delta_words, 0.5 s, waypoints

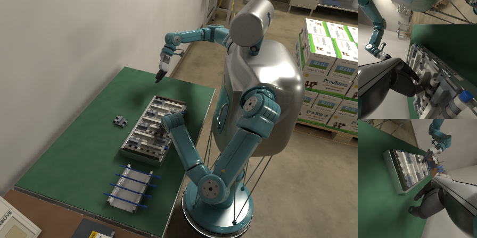R -49 787 1172, -42 91 0, -2 0 -100, 11, tips 16 29 124, 15 65 126, 6 44 74. L -17 832 842, -51 84 20, -31 4 -95, 0, tips 15 -37 124, 16 -59 125, 7 -45 63. Base. Camera 911, 6 67 74, 100 -8 0

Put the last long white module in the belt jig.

R right 0 open 1t499500500i499500499m500500499 L down 11t502489496i502512496m500501501 B500500500
